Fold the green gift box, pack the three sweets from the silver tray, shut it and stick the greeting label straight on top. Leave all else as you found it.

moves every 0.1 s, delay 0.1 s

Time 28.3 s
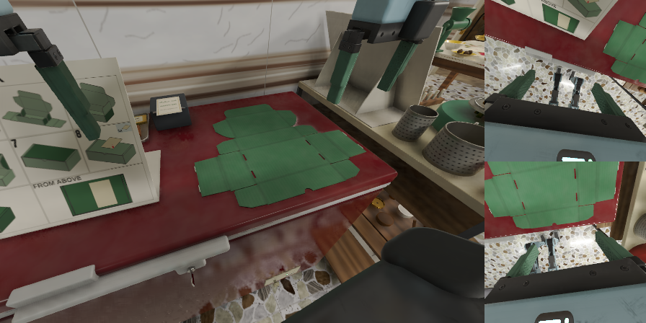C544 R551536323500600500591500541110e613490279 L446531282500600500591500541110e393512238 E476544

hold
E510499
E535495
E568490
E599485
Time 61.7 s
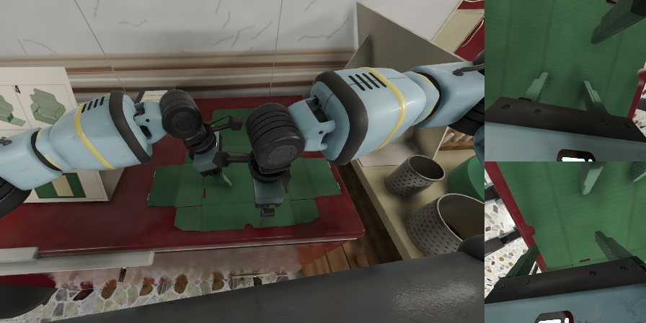C552 R511601296500600506494494600110e587534302 L490606317535594503506501400065e404556278 E492552

R499493484506501501500 L500510488
R498493482506501501500 L500510487
R498494482506500500500 L501510486
R498495484506500500500 L501510486
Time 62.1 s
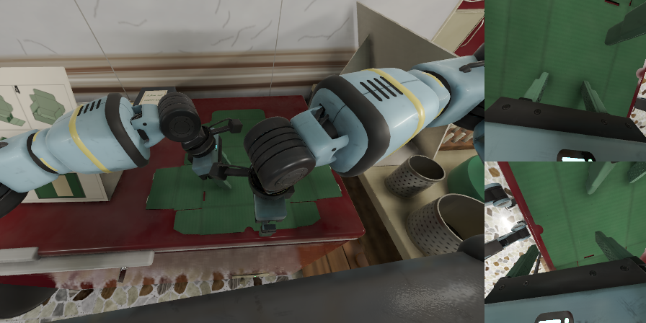C552 R511598289499599515495485599110e583531303 L490606314535594503506501400064e403556277 E492552

R499498484507500500500 L501510488
R500503487510500500500 L501510488
R500507492512500501500 L501510487
R500509496509500501500e485500502 L501510487
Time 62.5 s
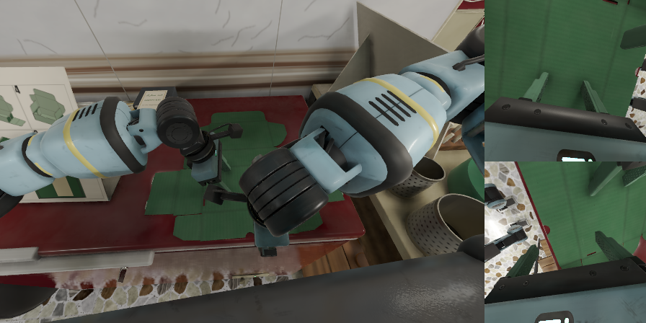C552 R510598283499596529495471596110e576530304 L491606310535594502505501400064e402557277 E492552

R501510498e492502501 L501510489
R501511499 L501511490
R501511501500500500500 L501511491
R500509501
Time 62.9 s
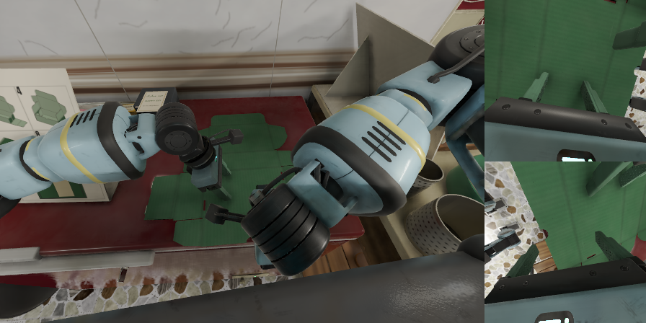C552 R511604282498594534495466594110e574533305 L491606308535594503506501400064e401557276 E492552

R500508500
R500506501
R500504501
R500502500
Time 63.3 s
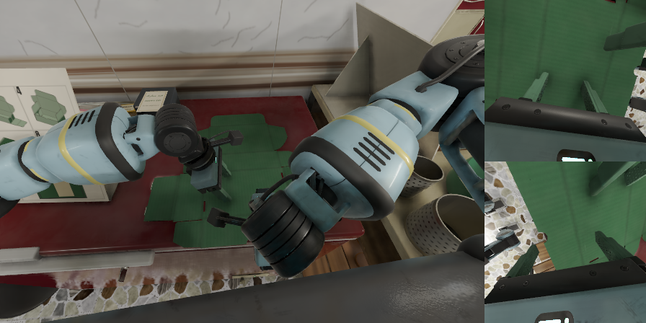C552 R511607282498594534495466594110e573535305 L491606307535594503506501400064e401557276 E492552

R500501500
hold
hold
L500510494
L500510493
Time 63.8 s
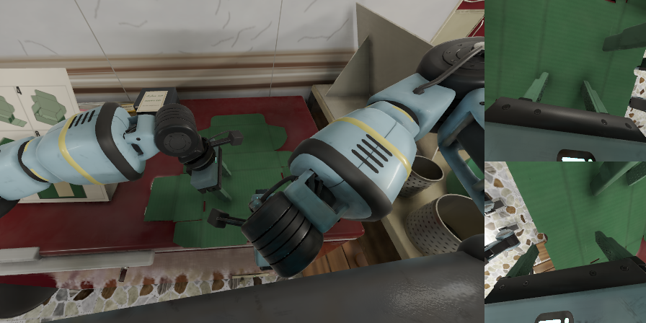C552 R511607282498594534495466594110e573535305 L491606307535594503505501400064e400557276 E492552

L501510494
L501510494
L501510493
L501510493
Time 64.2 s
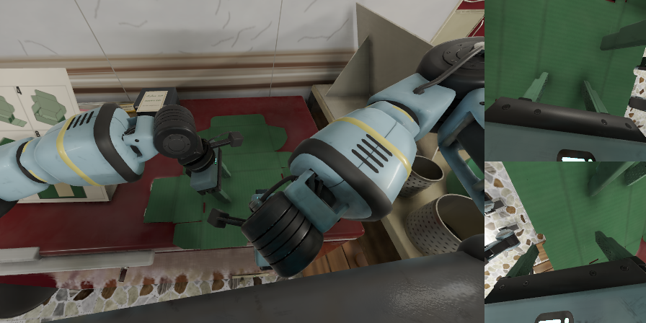C552 R511607282498594534495466594110e573535305 L491606306535594503505501400065e400557276 E492552

L501510493
L501510493
L501510493
L501510493
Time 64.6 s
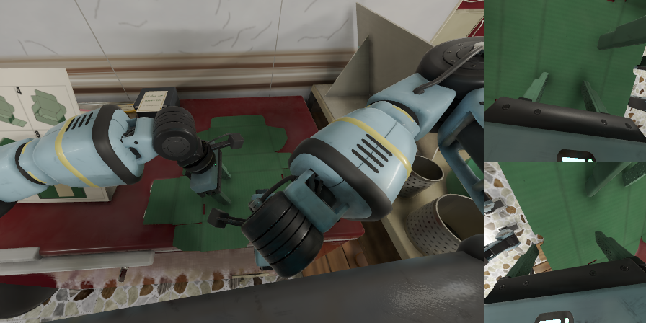C552 R511607282498594534495466594110e573535305 L491606305535594503505501400065e400557276 E492552

hold
hold
hold
R500501503500499500500
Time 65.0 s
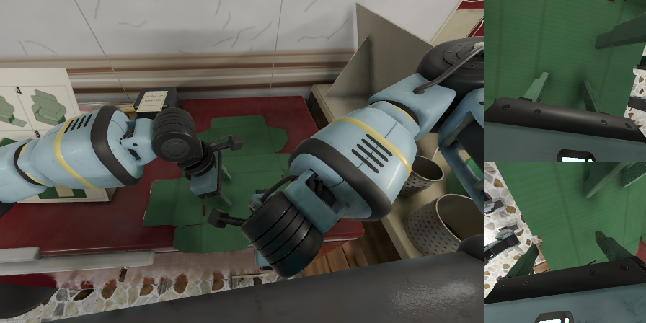C552 R511607282498594534495466594110e573535305 L491606304535594503505501400064e400557276 E492552

R501501506500498500500
R501498507
R501494507500498500500
R500491505
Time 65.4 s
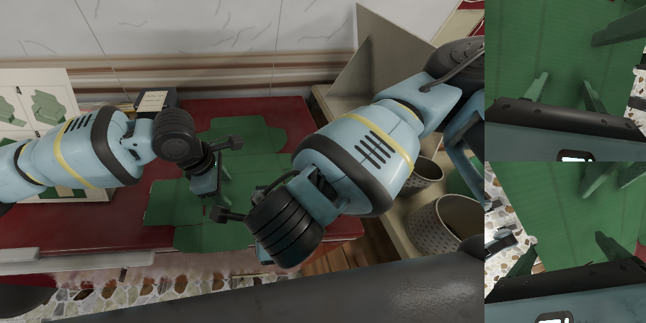C552 R511606284497594534493466594110e576534305 L491606304535594503505501400064e400557276 E492552

R500488504500500500500
R500487505
R500487507500500500500
R499488509498500500500
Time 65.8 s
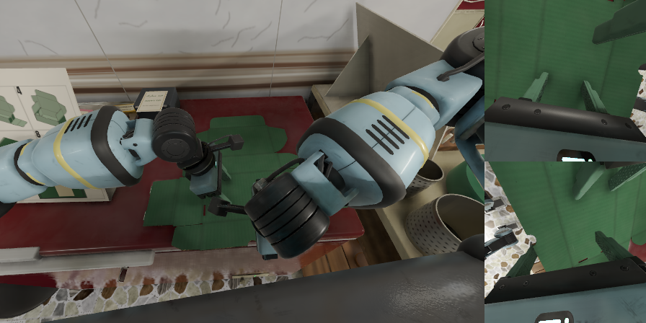C552 R511601286497594533492467594110e578531304 L491606304535594503506501400064e400557276 E492552

R499490511495500499500
R499492512494501499500
R498494511494501500500
R498496510495501500500
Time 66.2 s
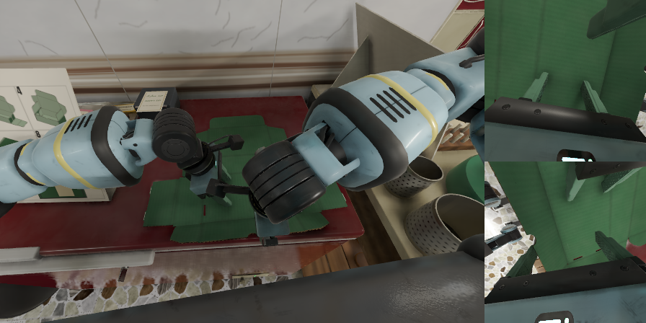C552 R511597289499597523492477597110e582529303 L491606304535594503506501400064e400557276 E492552

R499498509497501501500
hold
hold
R499501504
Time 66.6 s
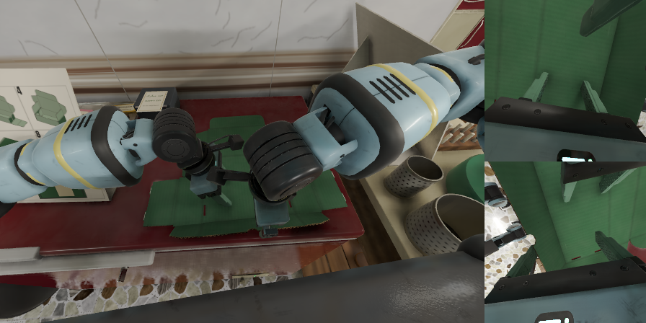C552 R511597290498598519492481598110e584529303 L491606304535594503506501400064e400557276 E492552

R499501504501500500500
hold
hold
R499501504502501500500
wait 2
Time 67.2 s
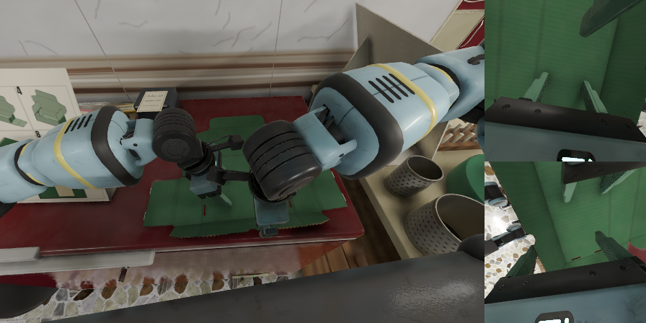C552 R511597290499598519492481598110e584529303 L491606304535594503506501400064e400557276 E492552

hold
R499500505 L500511496
R499500507500501500500 L500512496
R499499510498501500500
R499499514496501500500 L500513496
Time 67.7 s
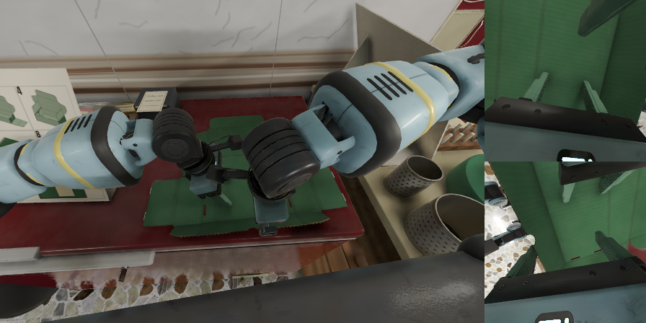C552 R510596291499599517492483598110e584529303 L491606304535594503506501400064e400558276 E492552

R499499517494501500500
R499500517493501500500e505501499
R499501517492501500500
R499501517494501499500
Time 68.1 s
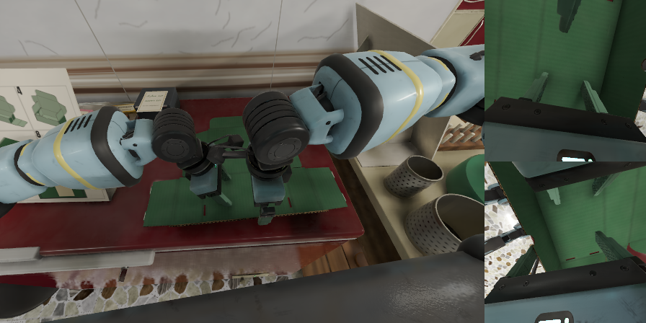C552 R510595297499600504492496600110e587530302 L491606304535594503506501400064e400558276 E492552

R499501517496501499500
R499501516
R499500516
R500500513
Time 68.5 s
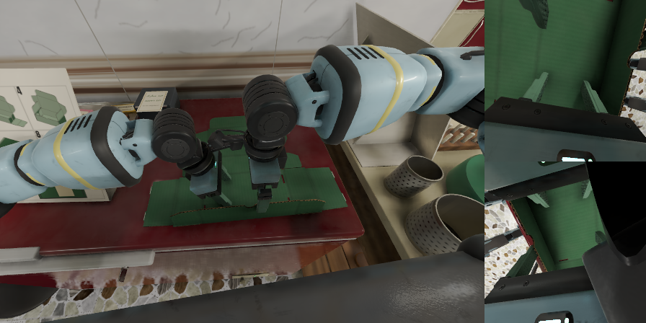C552 R510596303500600500493500600110e586532303 L491606304535594503506501400064e400558276 E492552

R500501510
hold
R500500504
hold
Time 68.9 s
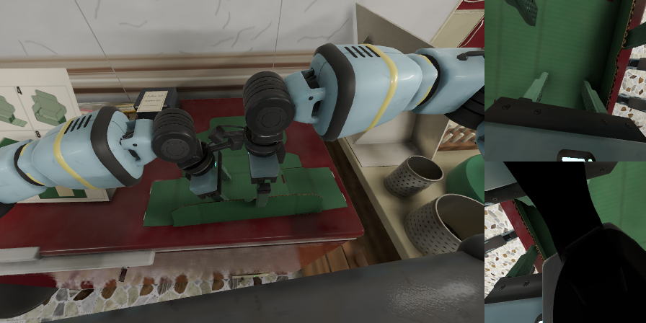C552 R509596305500600500493500600110e586532303 L491606304535594503506501400064e400558276 E492552

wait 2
R501500500
R501500497
R502500494
R502500491
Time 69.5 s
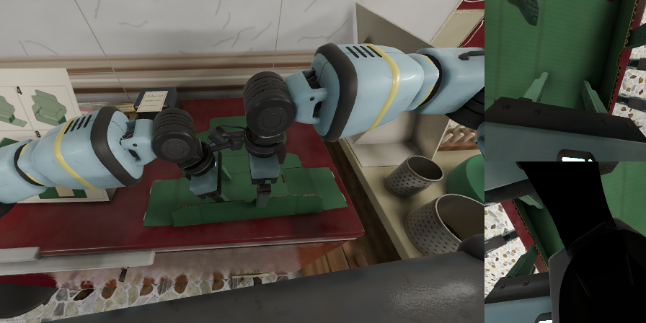C552 R510595304500600500493500600110e587532302 L491606304535594503506501400064e400558276 E492552

R502499489
R501499488
R501499489
R500499489e499495500
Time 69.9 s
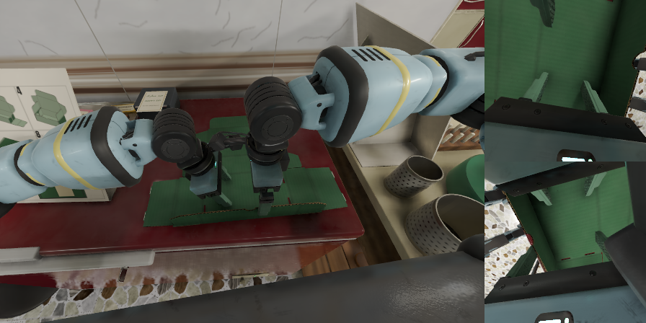C552 R510595298500600501493499600110e587531302 L491606304535594503506501400064e400558276 E492552

R500499492
R500499495
hold
hold
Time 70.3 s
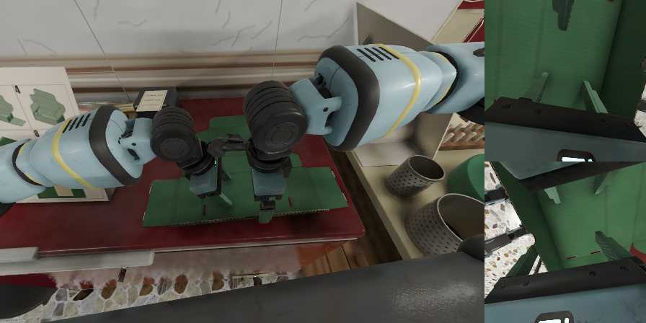C552 R511594295500600501493499600110e587530302 L491606304535594503506501400064e400557276 E492552

R500500500
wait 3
L500509496
L501505496
L500499497
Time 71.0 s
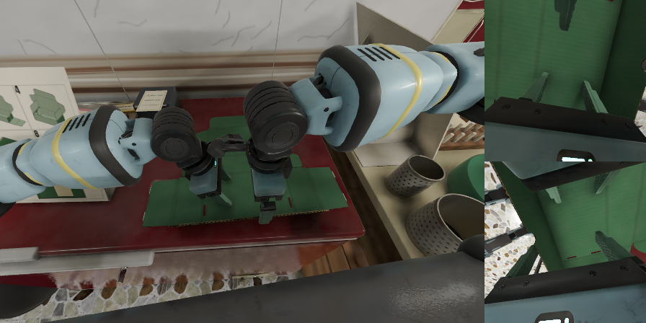C552 R511594295500600501493499600110e587529302 L491606303535594503506501400065e400557276 E492552

L500492498
L498483502499498499500
L496479504498495499500e496487500
L493478508496490498500e494486499
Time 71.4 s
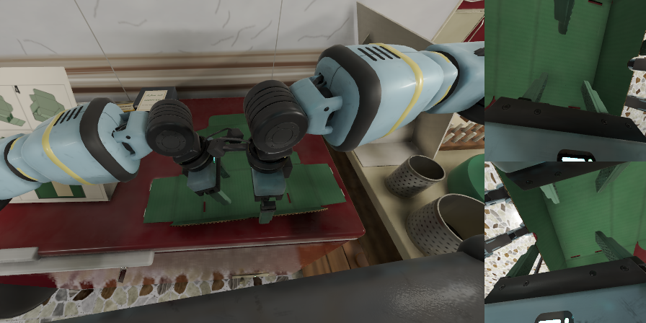C552 R511594295500600501493499600110e587529302 L490600304535594502509499400065e399554276 E492552

R500501499500500500489 L491476510495487497500
R498502496502500500500 L490476511494486497500
R496503493504499501469 L490476511494486497500
R495505489506499501500 L490476512494487497500
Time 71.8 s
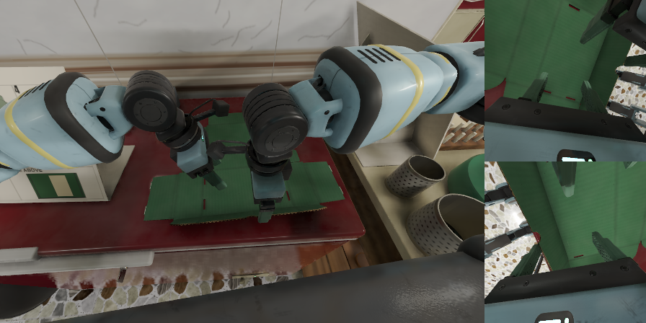C552 R510594293500600504493496600085e586529302 L486589308539592502529490405065e396549275 E492552

R493507486508499501475 L490476512494487497500
R490508486509499501500 L490476512494486497500
R488509489509500500482 L489476511494486497500
R486511492509500500500 L489476511494486497500
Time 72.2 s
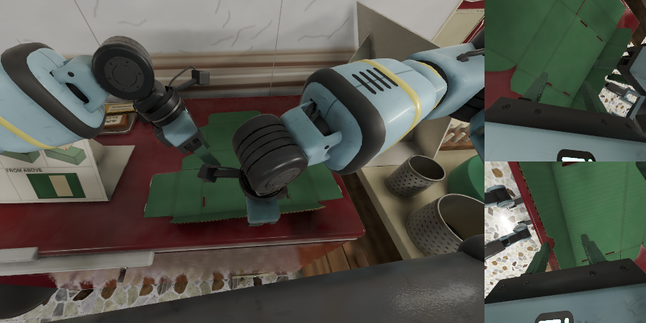C552 R506598288499599517492483598046e578529304 L481578313543590502547480414065e394545274 E492552

R484512493508500501484 L490477512494486497500
R484511494508500501500 L492479512494486497500e498487499
R486509495508500501478e473500501 L493481513494487497497
R491507497 L496485515493487497500
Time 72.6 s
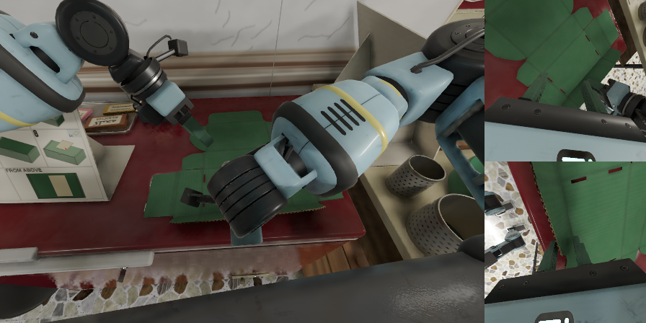C552 R499602285498596529492471595017e566530305 L478569319546589503563470428062e393540273 E492552

R496505499502500500483 L499489516492487497497
R499507499 L501493517492487497500
L501493518492488497497
R501511496 L501493519492488497500
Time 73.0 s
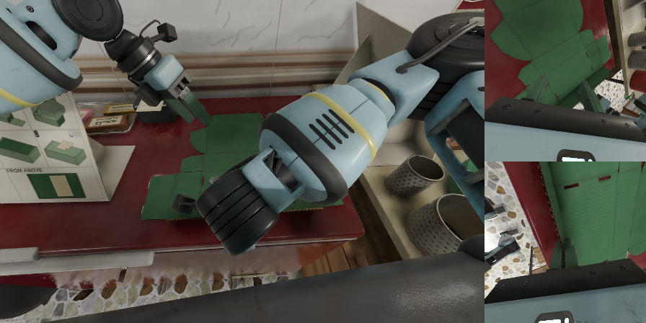C552 R497601286497594534493465594003e563529305 L477565326550587501573459446056e396539275 E492552

L501493520492487497497
L501494519492487496500
L501494519492487496497
L500494519492487497500
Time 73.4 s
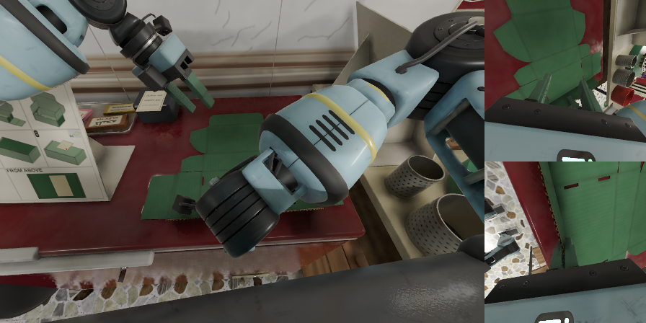C552 R498601286497594535493465593003e563529305 L478562335554584501579449467050e401538278 E492552

L501493519492488497497
L501493519492488497500
L500493519493487497500
L500493518493488497500
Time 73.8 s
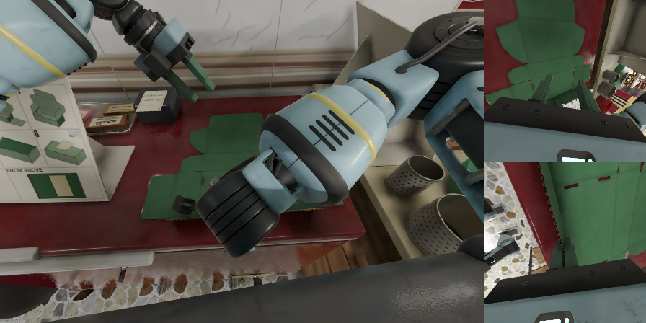C552 R497601286497594535493465593003e563529305 L478558343558582501581443489047e406537280 E492552

L500494516494490497497
L500496512495492498500
L499498508497494498500
L500500505
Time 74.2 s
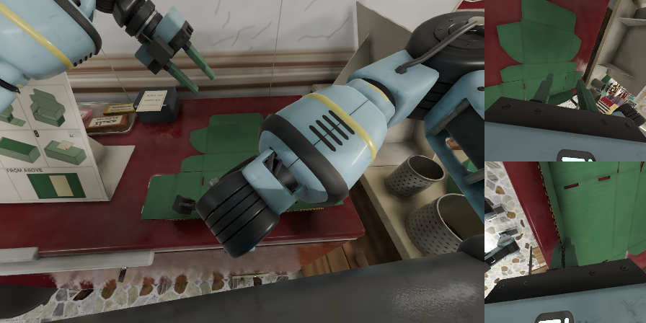C552 R497601286497594535493465593003e563529305 L479556348561580502579439504044e410536282 E492552

L500501502
hold
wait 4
L499500501
hold
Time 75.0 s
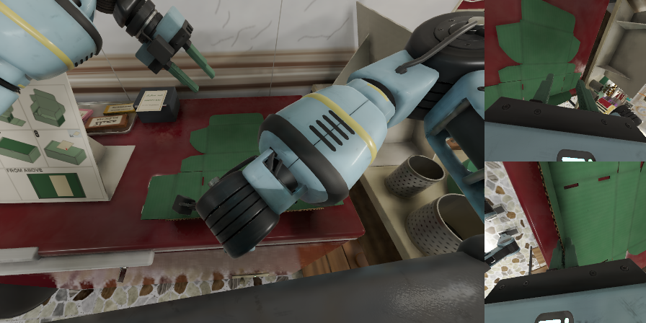C552 R498601286497594535493465593003e563529305 L479557348561579503579439504044e410536282 E492552

hold
hold
R501508499492499499500 L500501501
R501506501489498498500
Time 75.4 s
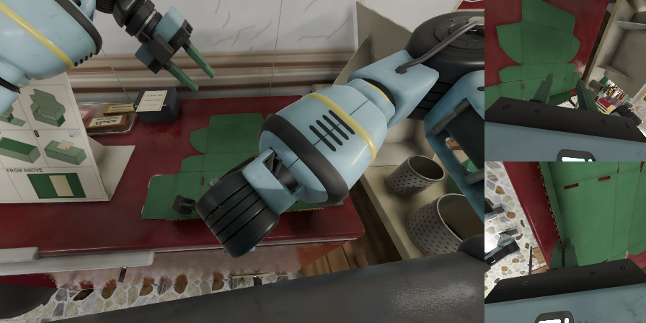C552 R498601286497594533492467594003e564529305 L479556348561579503579439504044e410536282 E492552

R501505502485498498500
R501504503482499498500
R500505503481499498500
R500505503481499498500
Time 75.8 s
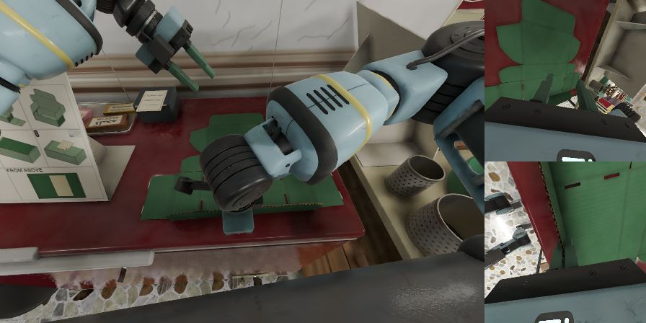C552 R497601288499599510491490599003e570532305 L479557348561579503579439504044e410536282 E492552

R500505503482499498500
R500506503482499498500
R501506503482499498500
R501506503482499498500e501513501
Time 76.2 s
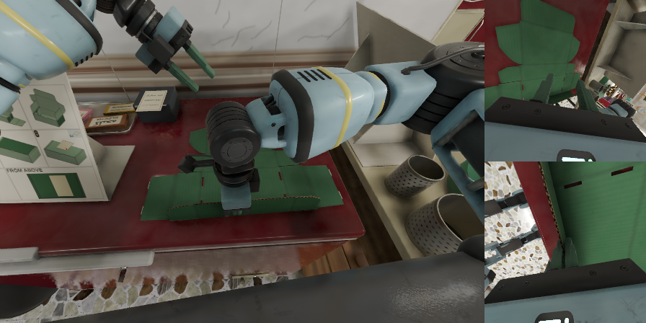C552 R497601289502599484491516598002e573538305 L479557348561579503579439504044e410536282 E492552

R501507503482499498500 Le501496500
R501507503483500498500
R501507503483500498500
R500507503483500498500
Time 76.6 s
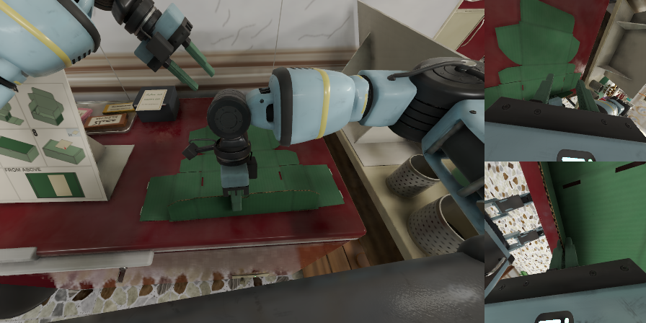C552 R497600291504591459492541591002e571542305 L479556348561579503579439504044e410534282 E492552

R500507503484500498500
R501507502486500499500
R501506501490500499500
R501506500494500499500
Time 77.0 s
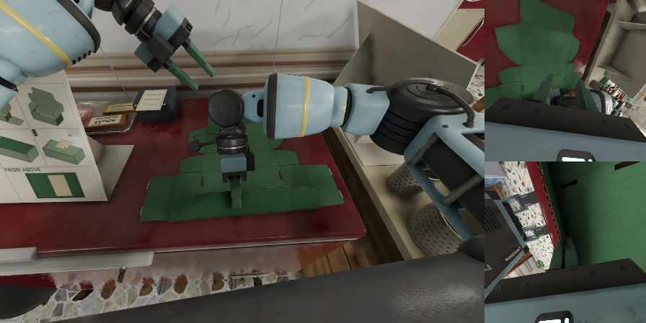C552 R497601292506580441493560580002e568549305 L479556348561579503579439504044e410535282 E492552

R501505500497500500500
hold
R501505499504500500500
R501504498508500501500e506491500
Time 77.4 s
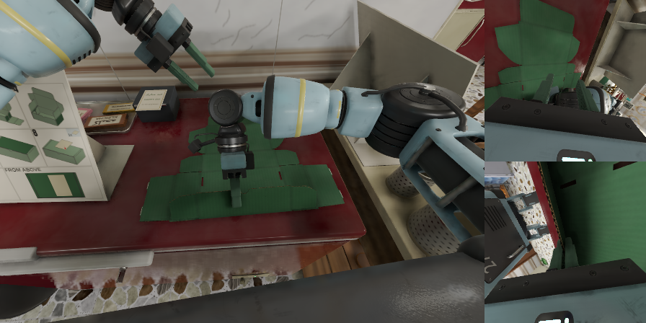C552 R497601292506580440493560579002e568549305 L479556348561579503579439504044e410535282 E492552

R501503497513499501500
R501503497516499502500
R501503496518499502500
R501503496518499502500
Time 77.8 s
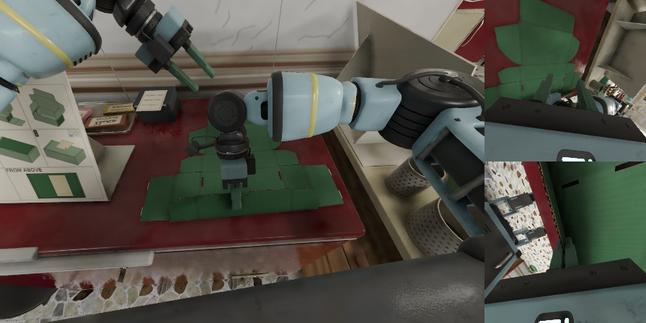C552 R497601291504592460491540591002e571543305 L479556348561579503579439504044e410535282 E492552

R501504496518500502500
R501504496517499502500e502484499
R501505496516499502500
R500505497514499501500
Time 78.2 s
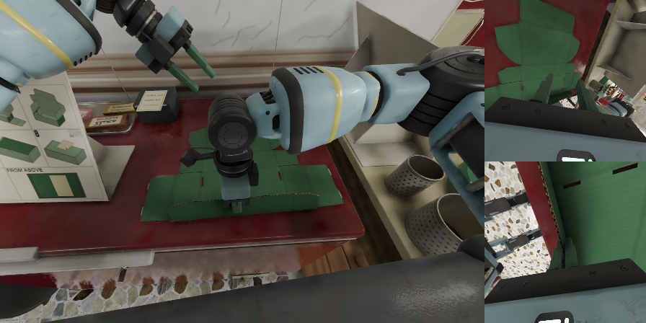C552 R497601289502599486491514599002e572536305 L479557348561579503579439504044e410535282 E492552

R500505498510499501500
R500505498507499501500
hold
hold
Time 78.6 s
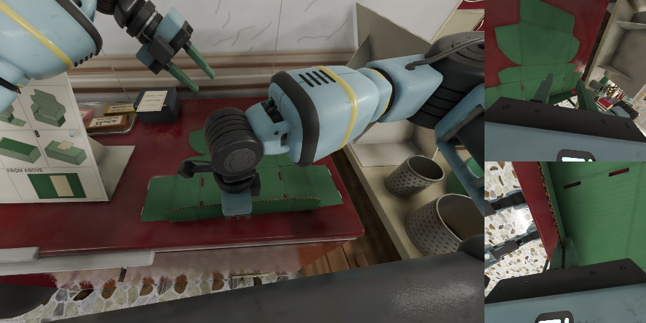C552 R497601288501600498490502600002e572533305 L479557348561579503579439504044e410535282 E492552

hold
R502501499500500502500
R505497498500501504500
R509490497500501507500
R511484497500502510500
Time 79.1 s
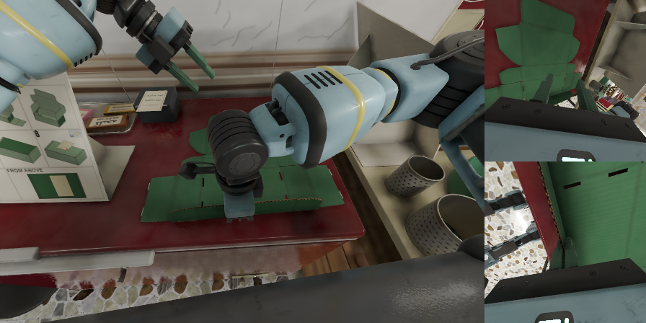C552 R499600287497600499491501600002e577533304 L479557348561579503579439504044e410535282 E492552

R512482497499502510500
R511482497498502510500
R510483497499501511500
R510483498499501512500e535499488
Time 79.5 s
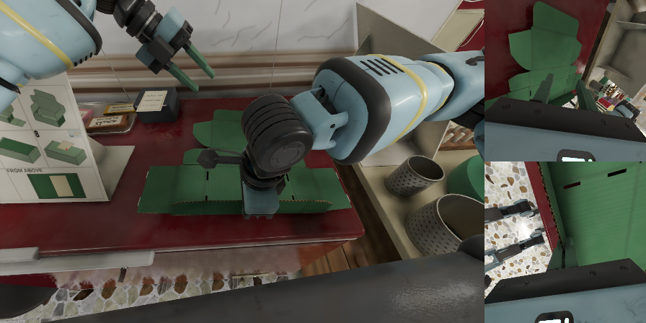C552 R504592286482598498493501600002e591532301 L479557348561579503579439504044e410535282 E492552

R511482498499501511500
R511482499499501511500
R510483500499501511500
R510486500498501511500
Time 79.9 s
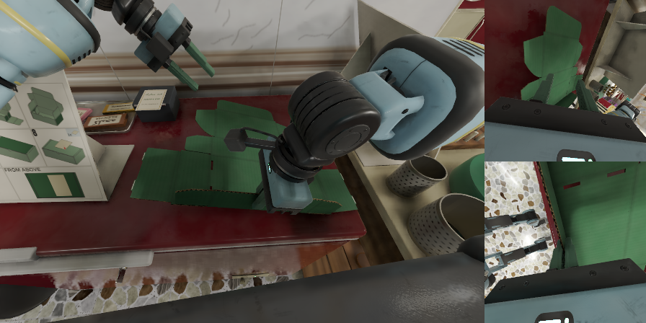C552 R509583285466594498494500600002e605531294 L479555348561579503579439504044e410534282 E492552

R510487500498500511500
R509488500499500510500
R506491500499501507500
R504494501499501505500
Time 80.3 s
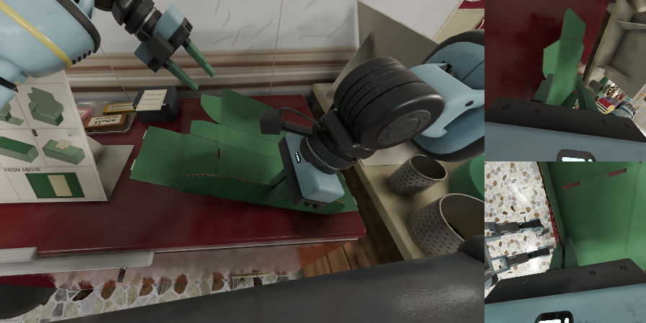C552 R513577285454589497494500600002e616533288 L479556348561579503579439504044e410535282 E492552

hold
L500500500
hold
hold
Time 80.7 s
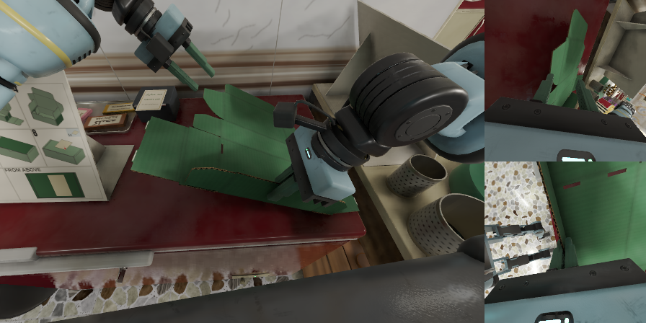C552 R514576286452587497495500600002e617534287 L479556348561579503579439504044e410535282 E492552

L499504502499500499505
L497508505499499497507
R500500500 L495513507499499496500
L495515509499499495500
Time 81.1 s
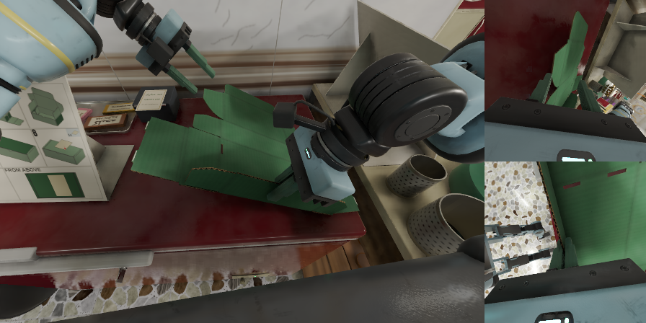C552 R514576286452587497495501600002e617534287 L477559350564577502577436505051e410537282 E492552

L501517508499499496500
L508516505500500498500e504507501
L512516502500500499500e505506501
L514516501500500500504
